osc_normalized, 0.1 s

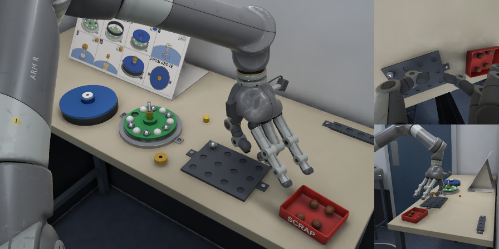R 630 -12 61, -6 -17 -98, -32 -93 17, 27, tips 0 -27 158, 30 123 158, 0 24 160, -30 124 158. Camera -36 -309 701, 64 46 -61, 58 -81 0

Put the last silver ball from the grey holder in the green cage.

[0.025, 0.134, -0.001, -0.004, -0.001, -0.032, 0.65, 0.000, 0.000, 0.000, 0.000, 0.000, 0.000, 0.000, 0.000, 0.000, 0.000, 0.000, 0.000]
